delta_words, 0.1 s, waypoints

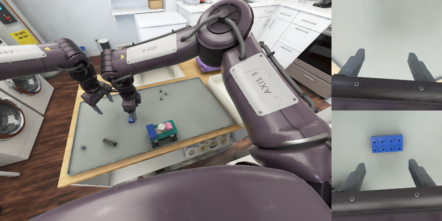R -156 466 330, 0 100 -1, -7 1 100, 78. L -315 458 359, 1 100 -1, -35 0 -94, 78. Base. Head -12 54. Camera 539, 0 81 58, 100 0 0

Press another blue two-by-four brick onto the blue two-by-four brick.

R left 30 down 9 tipaway 0 open 1 L left 25 down 9 away 15 cw 1 B500500500 E497500
